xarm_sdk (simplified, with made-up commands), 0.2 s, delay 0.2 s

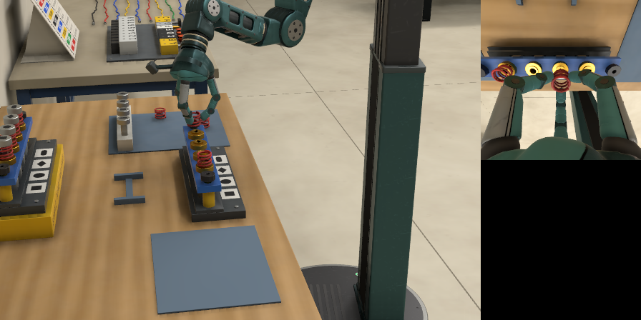R 403 323 1006, 0 -1 -100, -36 -93 0, 28, tips 0 -23 151, 20 12 151, -19 11 151. Base. Camera 270 2016 1627, 1 -92 -40, -100 -1 -1
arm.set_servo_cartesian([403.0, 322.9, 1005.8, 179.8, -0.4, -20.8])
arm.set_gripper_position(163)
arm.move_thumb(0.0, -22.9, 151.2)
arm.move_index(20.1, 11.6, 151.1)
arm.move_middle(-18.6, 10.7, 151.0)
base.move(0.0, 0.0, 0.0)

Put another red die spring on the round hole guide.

arm.set_servo_cartesian([383.1, 386.3, 979.2, 180.2, -0.3, -20.8])
arm.set_gripper_position(80)
arm.move_thumb(0.0, -16.9, 148.8)
arm.move_index(12.4, 7.4, 147.6)
arm.move_middle(-11.2, 6.7, 147.7)
base.move(-0.1, 0.0, 0.0)
